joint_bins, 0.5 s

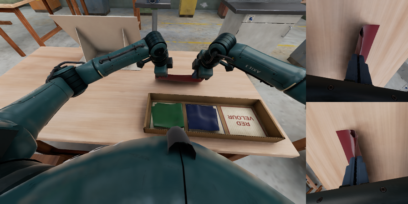R joints 76 32 -76 89 -118 75 141, 587 -111 72, 41 14 -90, -90 -7 -42, 2. L joints 68 21 -67 89 52 -82 -28, 572 34 73, 43 -18 -89, 90 7 42, 2. Torso joints 360. Base. Head 10 52. Camera 103 13 441, 61 11 -79, 17 -98 0

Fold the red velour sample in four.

114 140 123 155 118 127 145 8 113 136 123 152 120 128 143 9 128 128 128 128 128 128
